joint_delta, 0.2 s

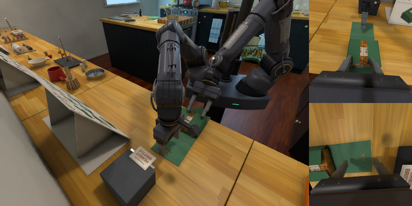R joints 6 53 17 54 -32 80 -56, 619 -223 921, -5 3 -100, 93 -35 -5, 80. L joints -69 47 -20 110 -87 21 112, 430 -149 934, 66 -25 -70, -35 -94 0, 56. Torso joints 480. Base. Camera 951 -159 1374, -74 -26 -62, -31 95 -3

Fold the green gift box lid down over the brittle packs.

R499508495491495500498500 L502503500501497496504499 B500500500
